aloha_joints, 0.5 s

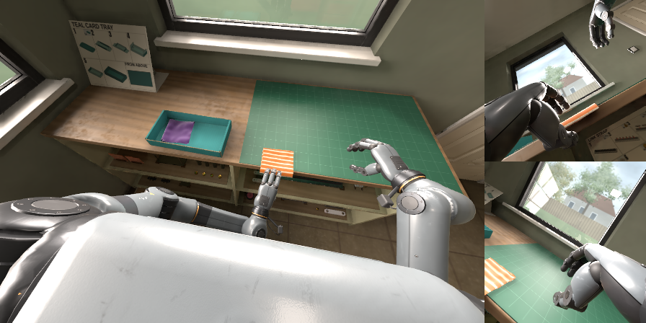R joints -30 21 13 143 49 -50 -10, 446 -299 971, 45 26 -85, 85 16 50, 41, tips 17 18 123, 26 76 125, 6 76 125, -15 76 121. L joints 24 16 -97 69 -82 -90 134, 409 -76 802, 90 -20 -38, -39 0 -92, 47, tips 17 -15 124, 26 -78 125, 6 -78 125, -15 -78 121. Torso joints 683. Base. Head 10 60. Camera 116 11 1421, 49 9 -87, 17 -98 0
[0.418, 0.279, -1.697, 1.206, -1.435, -1.576, 2.342, 0.49, 0.017, -0.015, 0.124, 0.026, -0.078, 0.125, 0.006, -0.078, 0.125, -0.015, -0.078, 0.121, -0.520, 0.362, 0.224, 2.500, 0.856, -0.868, -0.179, 0.43, 0.017, 0.018, 0.123, 0.026, 0.076, 0.125, 0.006, 0.076, 0.125, -0.015, 0.076, 0.121, 0.683, 0.000, 0.000, 0.000, 0.175, 1.048]

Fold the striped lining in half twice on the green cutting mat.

[0.423, 0.275, -1.691, 1.195, -1.428, -1.564, 2.349, 0.49, 0.017, -0.015, 0.123, 0.026, -0.079, 0.125, 0.006, -0.078, 0.125, -0.016, -0.079, 0.121, -0.520, 0.362, 0.224, 2.500, 0.856, -0.867, -0.179, 0.43, 0.017, 0.018, 0.123, 0.026, 0.076, 0.125, 0.006, 0.075, 0.125, -0.015, 0.075, 0.121, 0.683, 0.000, 0.000, 0.000, 0.172, 1.046]
